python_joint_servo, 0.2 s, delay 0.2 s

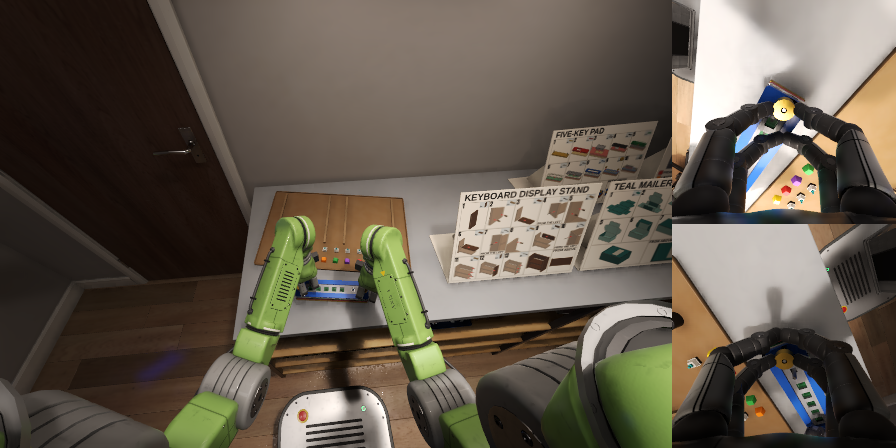R joints -11 -27 53 84 125 141 -13, 408 -138 52, 0 0 -100, -86 51 -1, 0, tips 18 -8 142, 18 3 141, -18 17 146, -18 -16 146. L joints -21 -11 48 71 127 139 -11, 452 52 52, 0 0 -100, 93 36 0, 18, tips 18 16 146, 18 -17 146, -18 -6 142, -18 5 142. Torso joints 735. Base. Head -6 52. Camera 108 -8 775, 61 -6 -79, -10 -100 0
right.servo_j([-0.184, -0.463, 0.918, 1.459, 2.185, 2.457, -0.234])
right.gripper.move(0.000)
right.move_thumb(0.018, -0.008, 0.142)
right.move_index(0.018, 0.003, 0.141)
right.move_middle(-0.018, 0.017, 0.146)
right.move_ring(-0.018, -0.016, 0.146)
left.servo_j([-0.373, -0.199, 0.841, 1.246, 2.219, 2.418, -0.186])
left.gripper.move(0.018)
left.move_thumb(0.018, 0.016, 0.146)
left.move_index(0.018, -0.017, 0.146)
left.move_middle(-0.018, -0.006, 0.142)
left.move_ring(-0.018, 0.005, 0.142)
torso.move(0.735)
base.move(0.000, 0.000, 0.000)
head.move(-0.096, 0.909)

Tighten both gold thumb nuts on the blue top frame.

right.servo_j([-0.210, -0.419, 0.819, 1.543, 2.122, 2.541, 0.321])
right.move_thumb(0.018, -0.001, 0.139)
right.move_index(0.018, -0.008, 0.135)
right.move_middle(-0.018, -0.008, 0.134)
right.move_ring(-0.018, 0.008, 0.134)
left.servo_j([-0.384, -0.323, 1.002, 1.176, 2.259, 2.360, -1.030])
left.gripper.move(0.003)
left.move_thumb(0.018, -0.001, 0.139)
left.move_index(0.018, 0.009, 0.135)
left.move_middle(-0.018, 0.006, 0.136)
left.move_ring(-0.018, -0.008, 0.136)
head.move(-0.097, 0.908)
